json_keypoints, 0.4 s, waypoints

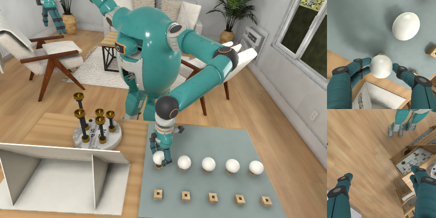R 353 -304 326, 0 0 -100, 0 100 0, 126, tips 0 -75 146, 12 74 147, -12 74 147. L 452 485 67, 0 0 -100, 45 90 0, 44, tips 0 31 145, 12 -30 146, -12 -31 146. Base. Camera 833 721 646, -66 -43 -62, -60 79 10
{"right": {"points": [352.6, -304.6, 445.5, 352.8, -377.5, 325.4, 353.0, -231.4, 325.6], "thumb": [0.0, -74.9, 145.6], "index": [11.5, 73.7, 146.7], "middle": [-11.5, 73.7, 146.7]}, "left": {"points": [452.0, 485.6, 187.3, 466.0, 514.3, 67.2, 437.4, 456.7, 67.4], "thumb": [0.0, 31.1, 144.9], "index": [11.5, -30.0, 146.1], "middle": [-11.5, -30.6, 146.2]}, "base": [0.0, 0.0, 0.000]}

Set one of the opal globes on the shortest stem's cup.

{"right": {"points": [352.5, -304.8, 445.4, 352.8, -377.6, 325.3, 352.9, -231.5, 325.6]}, "left": {"points": [453.1, 435.5, 250.7, 471.6, 452.0, 130.7, 434.6, 418.9, 130.7], "thumb": [0.0, 19.5, 142.4], "index": [11.5, -21.7, 144.2], "middle": [-11.5, -21.2, 144.4]}}
